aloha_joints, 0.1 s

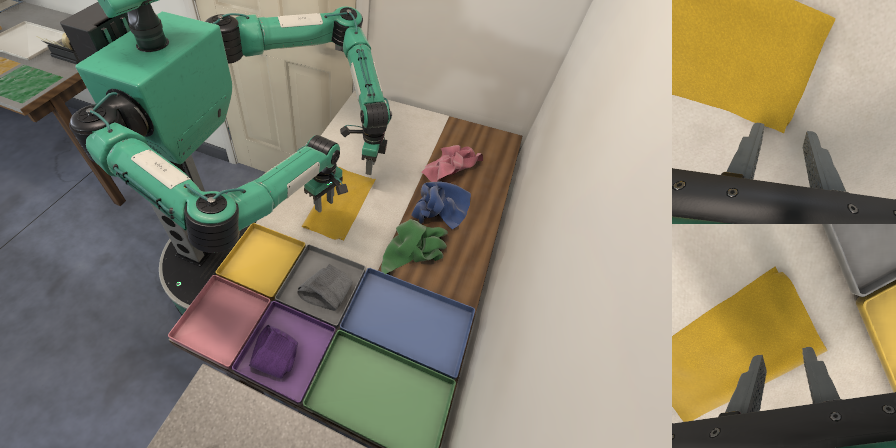R joints 89 18 -102 99 -93 78 -78, 530 5 102, 0 0 -100, -34 -94 0, 38. L joints 87 46 -103 100 85 -75 -115, 587 246 71, 0 0 -100, -17 99 0, 41. Torso joints 618. Base. Camera 894 -695 1013, -26 56 -79, 91 42 0
[1.511, 0.807, -1.792, 1.745, 1.480, -1.318, -2.014, 0.37, 1.555, 0.307, -1.772, 1.734, -1.619, 1.368, -1.358, 0.35, 0.618, 0.000, 0.000, 0.000]

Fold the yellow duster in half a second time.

[1.519, 0.812, -1.787, 1.750, 1.488, -1.327, -2.095, 0.37, 1.555, 0.307, -1.772, 1.733, -1.620, 1.368, -1.359, 0.35, 0.618, 0.000, 0.000, 0.000]
